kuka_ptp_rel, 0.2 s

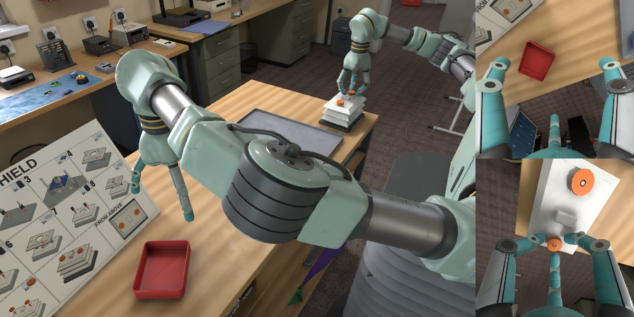R joints 85 72 -69 94 -141 135 169, 445 -484 106, 0 0 -100, 96 -29 0, 36, tips 0 -26 147, 23 13 146, -22 13 147. L joints 121 37 -115 65 -105 118 -106, 579 328 220, 0 0 -100, 0 -100 0, 142, tips 0 82 147, 71 -41 147, -71 -41 147. Torso joints 305. Base. Camera 207 631 655, 45 -64 -62, -84 -54 -5

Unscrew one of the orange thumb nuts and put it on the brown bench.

R: GRIP(26.2)
R: SET_thumb({thumb_x 0.0, thumb_y 2.5, thumb_z 0.0})
R: SET_index({index_x -2.2, index_y -1.1, index_z -0.1})
R: SET_middle({middle_x 2.2, middle_y -1.5, middle_z 0.0})
